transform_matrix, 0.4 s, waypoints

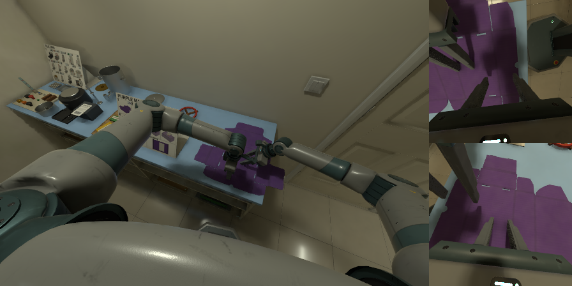R 569 -66 19, 8 56 -83, 99 -14 1, 38. L 466 -2 56, 3 0 -100, -99 14 -3, 70. Base. Head 12 54. Camera 126 14 765, 57 12 -81, 21 -98 0
right matrix: 0.111 0.990 0.082 0.569 0.820 -0.138 0.555 -0.066 0.561 0.005 -0.828 0.019; gripper: 0.038
left matrix: -0.138 -0.990 0.033 0.466 -0.990 0.138 -0.005 -0.002 0.000 -0.033 -0.999 0.056; gripper: 0.070
base: 0.000 0.000 0.000
head: 0.209 0.941

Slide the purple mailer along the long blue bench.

right matrix: 0.112 0.991 0.075 0.569 0.831 -0.135 0.540 -0.068 0.545 0.002 -0.839 0.008; gripper: 0.039
left matrix: -0.134 -0.990 0.052 0.437 -0.991 0.133 -0.008 0.002 0.001 -0.053 -0.999 0.048
head: 0.206 0.940
